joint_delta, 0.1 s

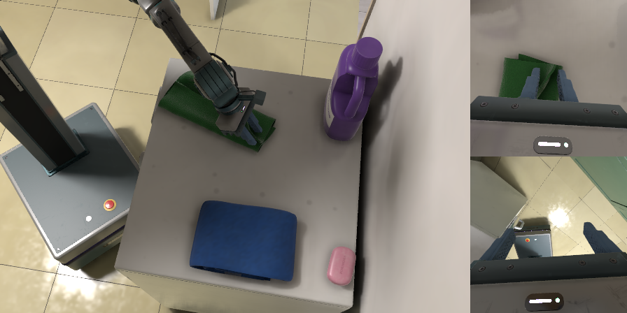R joints 47 0 67 0 -114 0, 724 -239 1085, 0 0 -100, 0 -100 0, 110. L joints -5 27 101 9 -71 38, 510 454 894, 43 25 -87, 51 -86 0, 28. Torso joints 931. Camera 902 110 1922, -33 24 -91, 59 81 0

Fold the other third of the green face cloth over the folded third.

L511481500485489493500
